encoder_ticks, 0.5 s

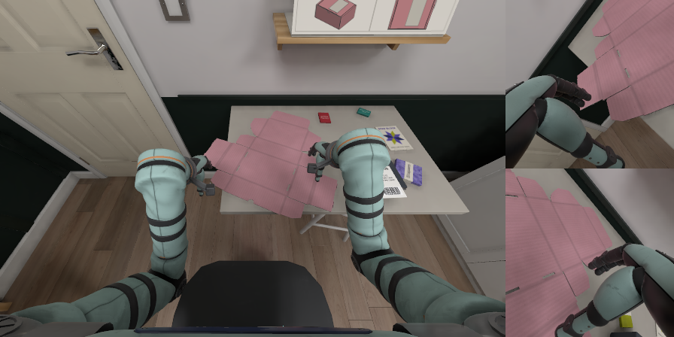R joints 29 14 -7 133 70 -151 84, 445 -187 889, -2 0 -100, 100 0 -2, 80, tips 13 -7 104, 18 85 105, 3 86 105. L joints 22 -3 -11 139 55 -153 71, 404 142 879, -3 1 -100, -100 7 3, 80, tips 13 7 104, 18 -85 105, 3 -86 105. Torso joints 205. Base. Head 0 47. Camera 158 0 1313, 55 0 -84, 0 -100 0
2374,2209,1967,3563,2842,331,3003,80,13,-7,104,18,85,105,3,86,105,2294,2013,1921,3624,2671,306,2854,80,13,7,104,18,-85,105,3,-86,105,205,0,0,2048,2049,2583

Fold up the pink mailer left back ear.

2390,2252,2050,3479,2902,347,2961,48,13,14,104,18,67,105,3,71,105,2519,2217,1924,3302,2821,575,2678,47,13,-16,104,18,-67,105,3,-71,105,205,0,0,2048,2051,2583
